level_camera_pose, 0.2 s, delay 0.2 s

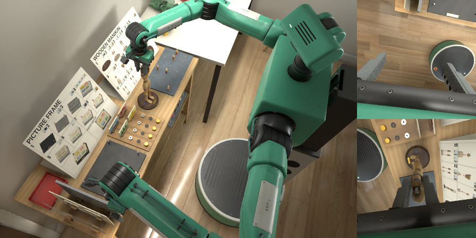R -127 964 810, 0 100 0, -91 0 41, 24. L -123 886 212, 0 100 0, 36 0 93, 110. Base. Camera 1252, 3 86 50, 100 -4 0
R468741453500600500409500541024 L469722303500600500536500593110 B500500500

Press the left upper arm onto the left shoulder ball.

R472733460499600501409499541029
